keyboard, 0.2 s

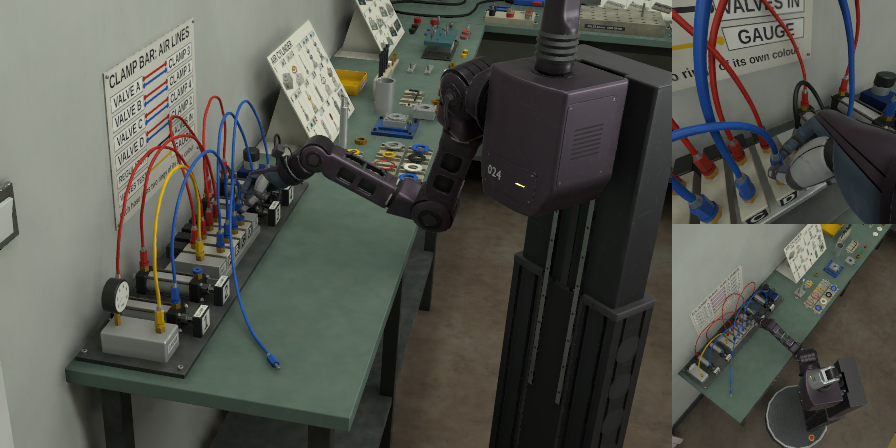R -171 828 1731, -55 72 -41, -53 8 84, 1, tips 13 30 105, 13 50 106, 6 38 53, -9 36 47, -17 32 45. Base. Camera 924, 1 45 89, 100 -3 0

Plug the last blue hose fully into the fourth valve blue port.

> x1
